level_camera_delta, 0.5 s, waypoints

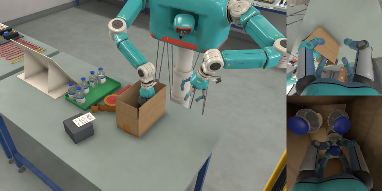R 37 867 1036, 6 100 -5, 14 -5 -99, 19, tips 0 -15 122, 17 0 123, 0 17 122, -16 0 122. L 223 688 908, -28 94 21, 77 35 -54, 66, tips 0 40 123, 39 0 123, 0 -39 123, -39 0 123. Base. Camera 969, 1 61 79, 100 -1 0

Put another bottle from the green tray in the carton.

R500499500500500500505t500497500i503500501m500503501r497500501 L500500500500500500501t500500500i501500500m500500500r500500500 B500500500
